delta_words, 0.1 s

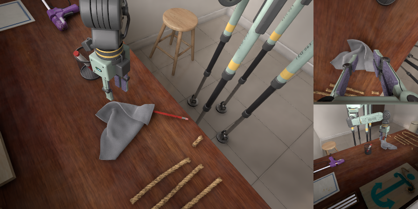R -78 447 331, 0 100 0, 56 0 83, 39. Camera 1312, 8 84 54, 100 -10 0

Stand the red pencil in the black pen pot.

R right 1 down 4 tipaway 0 open 4
